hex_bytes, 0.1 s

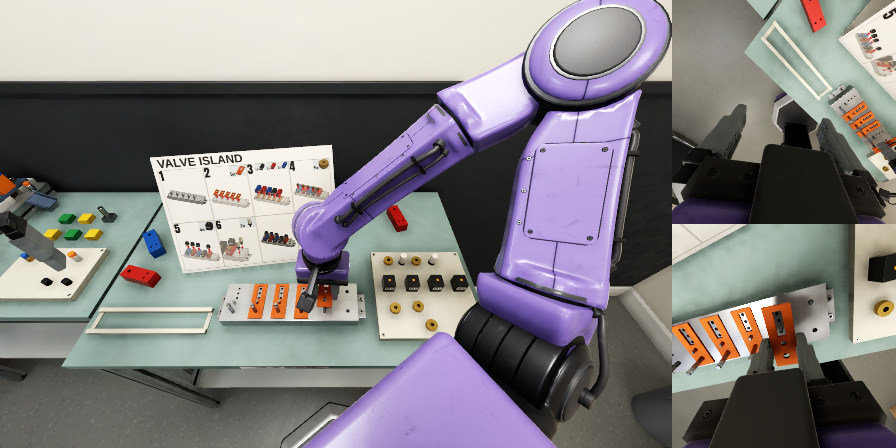R -23 512 258, 1 100 0, 100 -1 -6, 32. L -447 312 178, 0 100 0, 83 0 56, 94. Base. Head -34 49. Camera 607, 0 75 66, 100 0 0

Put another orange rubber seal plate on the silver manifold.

7FE80080D8097F67F2B19800800800800800800000800800800800800
